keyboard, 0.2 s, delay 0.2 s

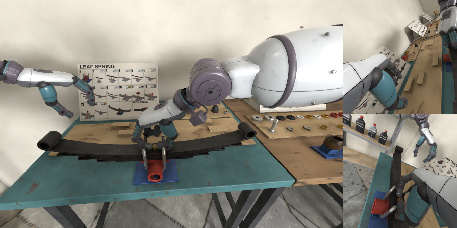R -52 301 302, -7 100 2, -95 -7 30, 1, tips 22 42 133, 36 70 135, 9 56 79. L -335 227 427, 19 97 18, -69 26 -68, 57, tips 21 -19 153, 30 -97 155, 6 -96 155. Base. Head -4 31. Camera 397, 0 52 86, 100 0 0

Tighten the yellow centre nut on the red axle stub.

R> z3 thumb 1 -2 0 index -1 3 0 middle 0 -1 2 L> x1
